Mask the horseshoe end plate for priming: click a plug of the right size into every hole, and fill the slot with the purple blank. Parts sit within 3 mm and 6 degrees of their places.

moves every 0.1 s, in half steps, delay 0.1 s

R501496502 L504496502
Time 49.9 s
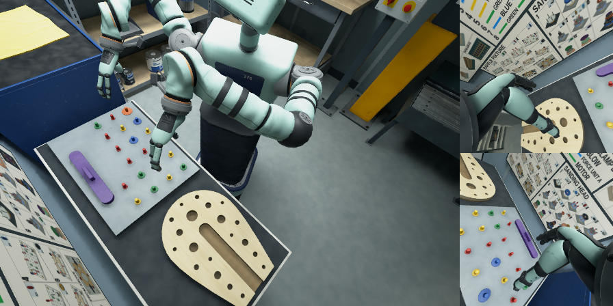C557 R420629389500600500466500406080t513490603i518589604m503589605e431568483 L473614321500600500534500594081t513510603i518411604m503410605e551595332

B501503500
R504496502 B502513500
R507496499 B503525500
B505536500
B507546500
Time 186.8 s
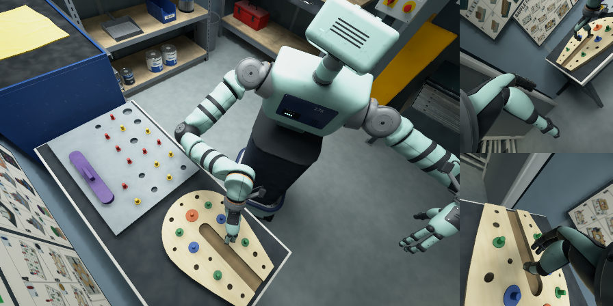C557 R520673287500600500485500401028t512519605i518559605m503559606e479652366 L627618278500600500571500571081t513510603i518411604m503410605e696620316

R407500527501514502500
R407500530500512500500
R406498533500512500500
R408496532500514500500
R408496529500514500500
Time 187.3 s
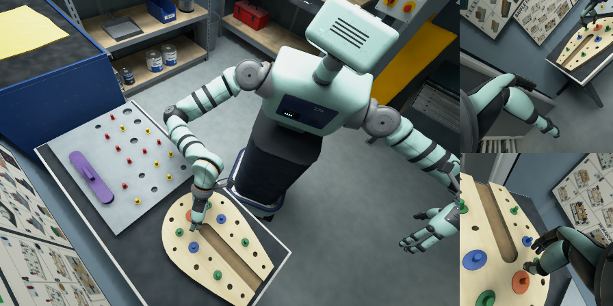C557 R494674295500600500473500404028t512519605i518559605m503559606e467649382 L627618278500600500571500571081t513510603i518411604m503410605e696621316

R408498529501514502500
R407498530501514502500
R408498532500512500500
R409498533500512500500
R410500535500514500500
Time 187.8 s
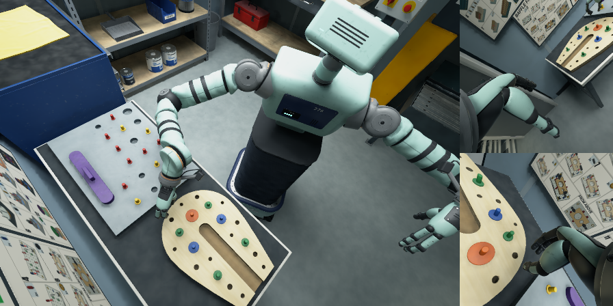C557 R466674304501600500460501408028t512519605i518559605m503559606e460643399 L627618278500600500571500571081t513510603i518411604m503410605e696621316

R415500534500514500500e493494533
R419506530500512503500
R429512526500510503500
R446522519500508500500
R466528514
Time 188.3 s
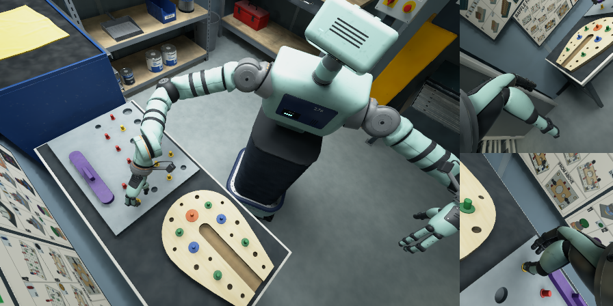C557 R444676312501600500450500413028t512519605i518559605m503559606e459642407 L627618278500600500571500571081t513510603i518411604m503410605e696620316

R483526508500502503500
R494522502
R500510500
R501500502
hold
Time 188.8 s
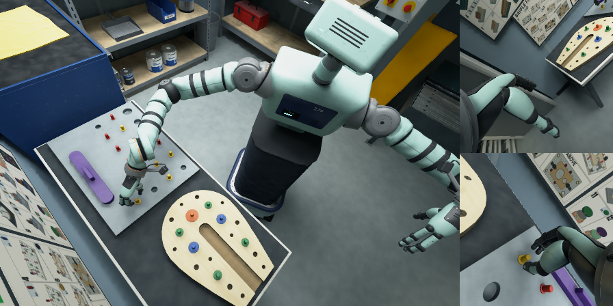C557 R440682313500600500449500414028t512519605i518559605m503559606e459644407 L627618278500600500571500571081t513510603i518411604m503410605e696620316

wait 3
R503496500
hold
R503496500
hold
hold
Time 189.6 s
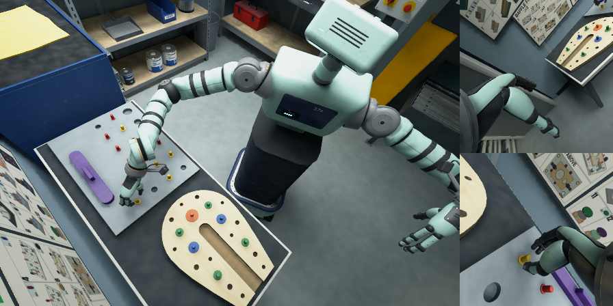C557 R441682313500600500449500414028t512519605i518559605m503559606e459644407 L627618278500600500571500571081t513510603i518411604m503410605e696620316

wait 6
R498502501
R497506500
R498512501
R498516501
R501516502
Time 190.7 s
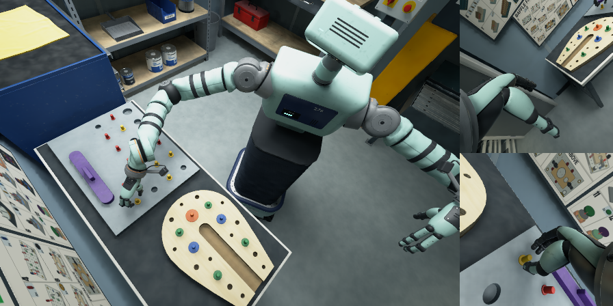C557 R440684313500600500449500414028t512519605i518559605m503559606e460645407 L627618278500600500571500571081t513510603i518411604m503410605e696620316

R501512502
R501508502
R500506503
R500502503
hold
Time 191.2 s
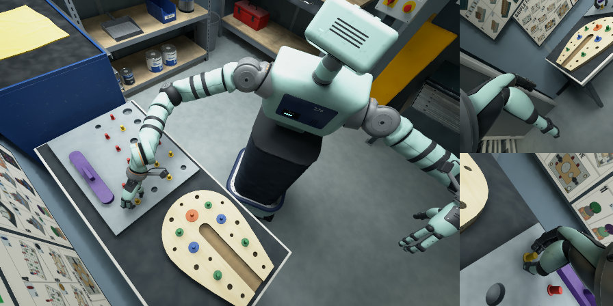C557 R440688313500600500449500414028t512519605i518559605m503559606e461647407 L627618278500600500571500571081t513510603i518411604m503410605e696620316

Rt500504500i500498500m500497500
Rt500506500i500496500m500494500
hold
Rt500505500i500496500m500494500
Rt500504500i500496500m500494500
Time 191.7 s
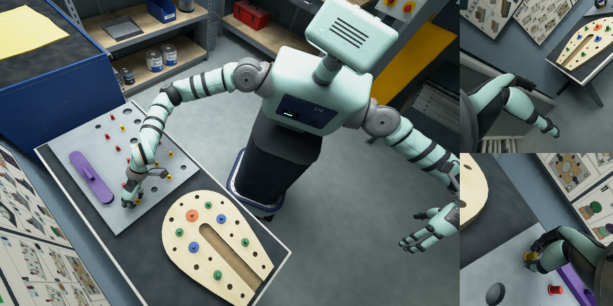C557 R440689313500600500449500414017t512525605i518555605m503553606e461647407 L627618278500600500571500571081t513510603i518411604m503410605e696620316

Rt500504500i500496500m500494500
Rt500505500i500496500m500494499
Rt500505500i500496500m500494499
Rt500505500i500496500m500494500
Rt500499500i500495500
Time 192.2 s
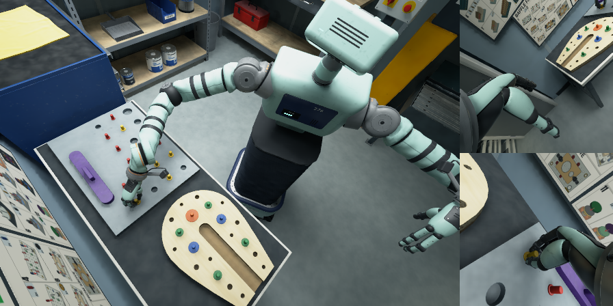C557 R440689313500600500449500414006t513529605i518551605m503545605e461647407 L627618278500600500571500571081t513510603i518411604m503410605e696620316

Rt500505498i499498499m500500499
Rt501510496i499496498
Rt501511496
Ri500495498m501498499
Rt501508498i500494498
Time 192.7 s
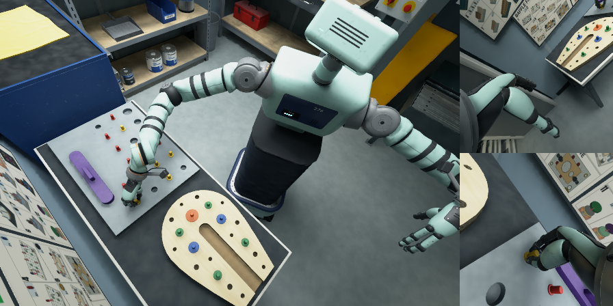C557 R440688313500600500449500414004t512531604i518551605m503545605e461647407 L627618278500600500571500571081t513510603i518411604m503410605e696620316

Rt501507498
hold
hold
R500490500
R498484501
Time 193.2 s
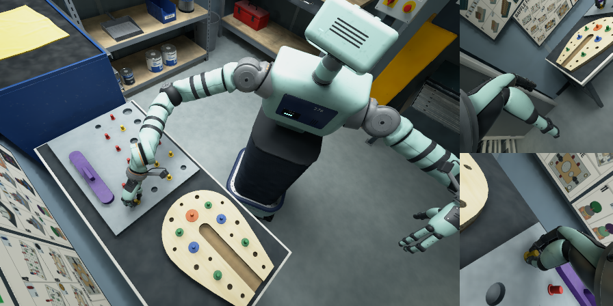C557 R440688313500600500449500414004t513531604i518550605m504544605e461647407 L627618278500600500571500571081t513510603i518411604m503410605e696620316

R500478500
R501476502
R501470502
R503460500
R509448493
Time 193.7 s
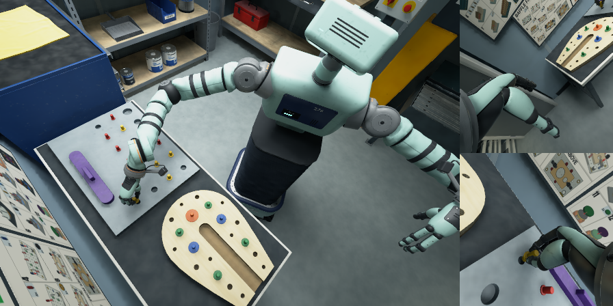C557 R440681313500600500449500414004t513531604i518550605m504544605e459643407 L627618278500600500571500571081t513510603i518411604m503410605e696620316

R522444483500498500500
R541452465497494500500
R558466451497490500500
R568482441496488501500
R572494436496488501500
